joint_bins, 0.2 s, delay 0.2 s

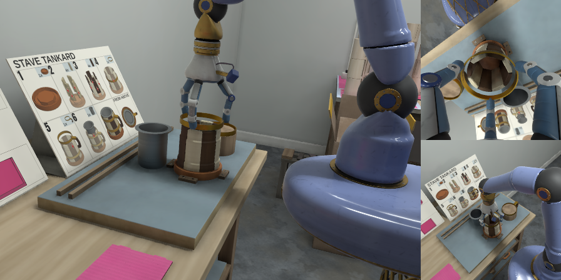R joints 4 14 4 116 -1 50 -29, 449 0 967, 0 0 -100, 86 50 0, 99, tips 0 -61 147, 49 27 146, -49 27 146. Torso joints 518. Base. Camera 179 833 1220, 26 -91 -33, -95 -31 9

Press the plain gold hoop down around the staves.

128 130 128 128 127 127 128 152 128 128 128 128 128 128 128 128 128 128 128 128 128
